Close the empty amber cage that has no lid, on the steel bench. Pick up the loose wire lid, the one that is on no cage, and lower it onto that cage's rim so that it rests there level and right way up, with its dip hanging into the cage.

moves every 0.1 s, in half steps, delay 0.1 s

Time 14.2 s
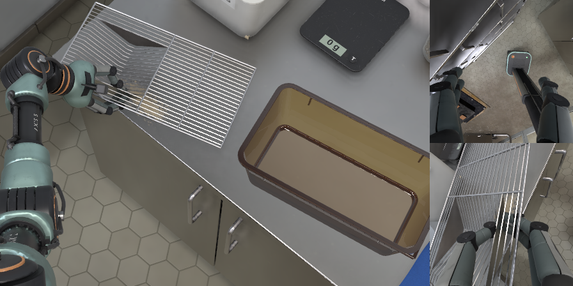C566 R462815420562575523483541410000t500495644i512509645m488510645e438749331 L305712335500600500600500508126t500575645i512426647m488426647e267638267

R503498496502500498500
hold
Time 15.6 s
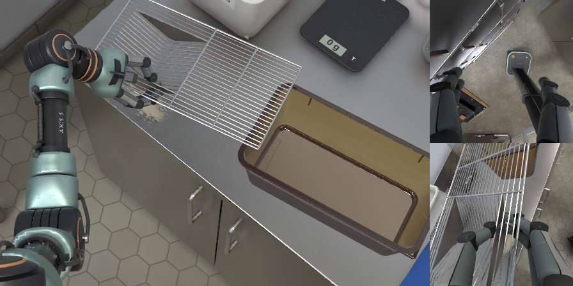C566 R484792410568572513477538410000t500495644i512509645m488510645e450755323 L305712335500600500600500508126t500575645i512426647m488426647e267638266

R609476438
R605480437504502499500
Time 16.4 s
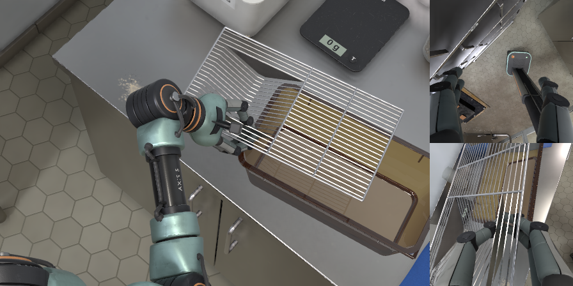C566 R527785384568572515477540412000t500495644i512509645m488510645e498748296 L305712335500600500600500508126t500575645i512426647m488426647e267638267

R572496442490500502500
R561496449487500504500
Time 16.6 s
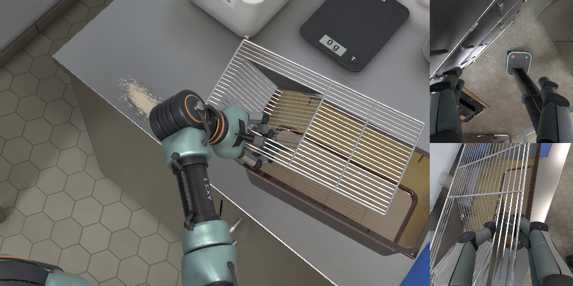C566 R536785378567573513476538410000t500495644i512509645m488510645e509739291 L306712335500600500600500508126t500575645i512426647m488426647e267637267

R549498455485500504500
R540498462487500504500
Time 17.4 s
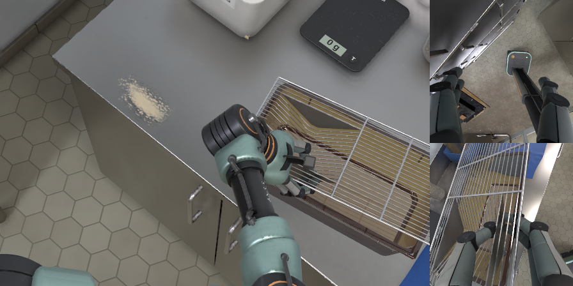C566 R551786364563578502475522406000t500495644i512508645m488510645e525715288 L306712335500600500600500508126t500575645i512426647m488426647e267637267

hold
hold
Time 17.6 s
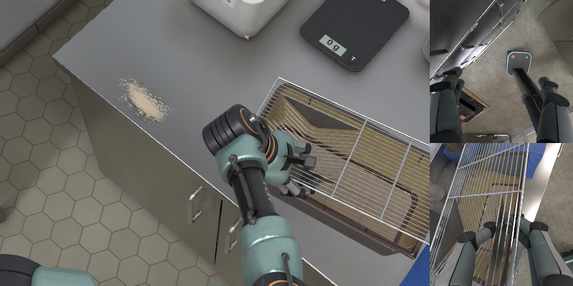C566 R551786364562578502475522406000t500495644i512508645m488510645e525715288 L305712335500600500600500508126t500575645i512426647m488426647e267637267

hold
R499494496
R497494495
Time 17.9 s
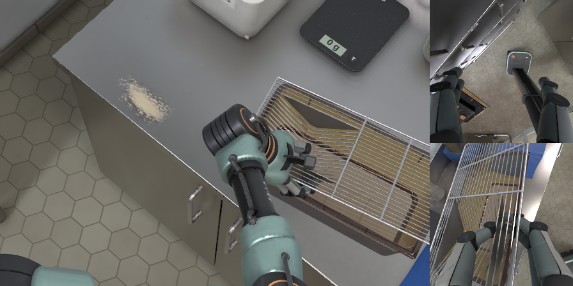C566 R551786364562578502475522406000t500495644i512508645m488510645e525715288 L305712335500600500600500508126t500575645i512426647m488426647e267637267

R497496495
hold
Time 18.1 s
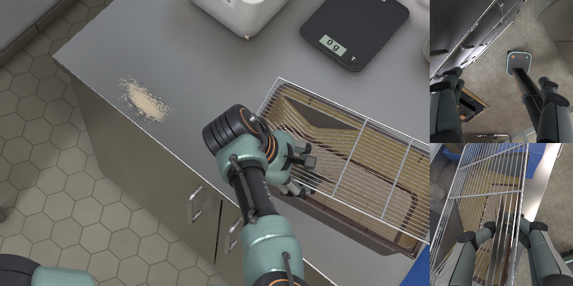C566 R551785364562578502475522406000t500495644i512508645m488510645e525714288 L306712335500600500600500508126t500575645i512426647m488426647e267637267

hold
hold
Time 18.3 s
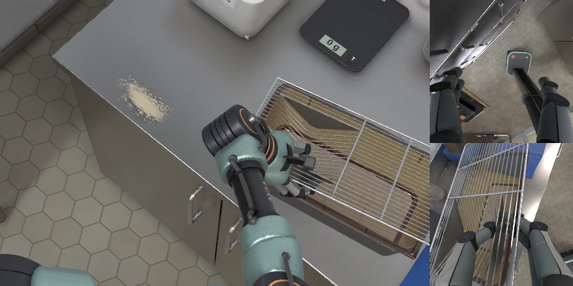C566 R551786364562578502475522406000t500495644i512508645m488510645e525714288 L305712335500600500600500508126t500575645i512426647m488426647e267637267

R500504500
R502514502498502498500
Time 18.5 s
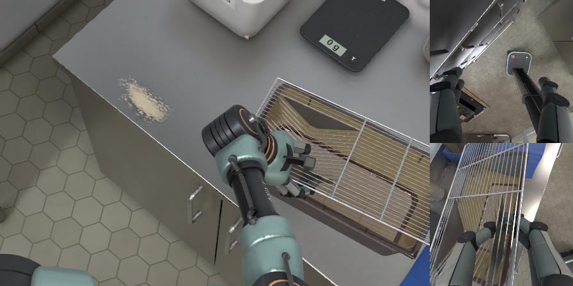C566 R551786364562578502475522406000t500495644i512508645m488510645e525714288 L305712335500600500600500508126t500575645i512426647m488426647e267637267

R501524504
R499528504498502498500
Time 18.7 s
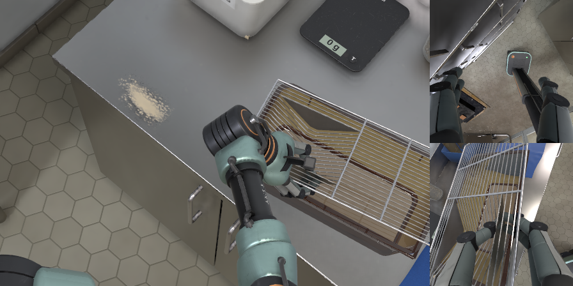C566 R552788364562578500474521406000t500495644i512508645m488510645e523719288 L305712335500600500600500508126t500575645i512426647m488426647e267637267

R498526502498502498500
R496520499
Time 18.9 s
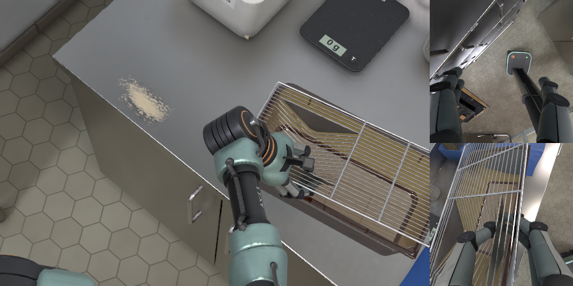C566 R552791365562578499473520406000t500495644i512508645m488510645e520725288 L306712335500600500600500508126t500575645i512426647m488426647e267637267

R498512500
R498508498
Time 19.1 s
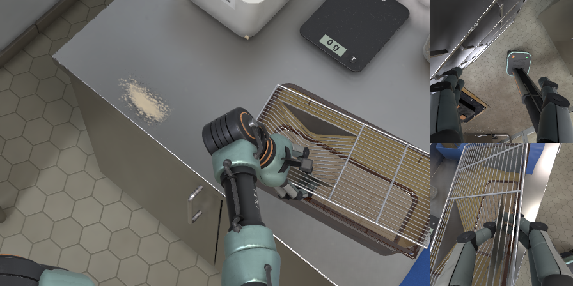C566 R551794365563578498473520406000t500495644i512508645m488510645e517729288 L305712335500600500600500508126t500575645i512426647m488426647e267637267

hold
hold
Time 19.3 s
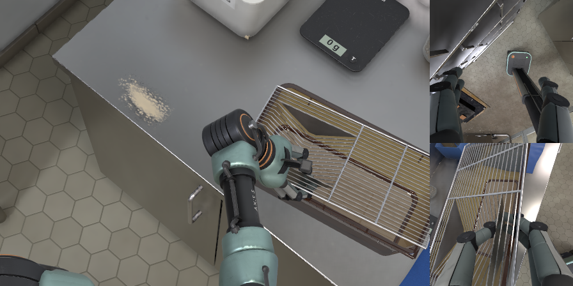C566 R551795365563578499473520406000t500495644i512508645m488510645e516730288 L305712335500600500600500508126t500575645i512426647m488426647e267637267

hold
Rt500496498i500499500m500499500
Rt500478503
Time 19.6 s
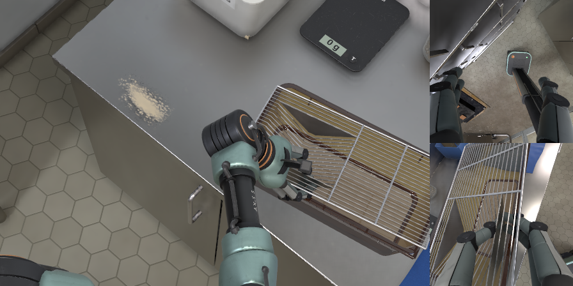C566 R551795365563578499473520406000t500495644i512508645m488510645e516730288 L305712335500600500600500508126t500575645i512426647m488426647e267637267

Rt500478503
Rt500475503
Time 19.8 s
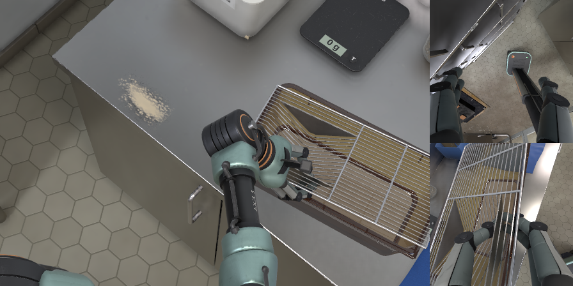C566 R551795365563578499473520406003t500489645i512508645m488509645e516730288 L305712335500600500600500508126t500575645i512426647m488426647e267637267

R500500498500500502500t500476500i500501500m500501500
Rt500478498i500500499
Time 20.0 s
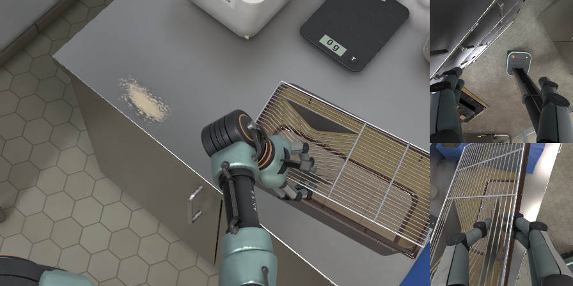C566 R551795365563578499473520406018t500473647i512508646m488509645e516730288 L305712335500600500600500508126t500575645i512426647m488426647e267637267

Rt500486498i500500499
Rt500494499i500499500
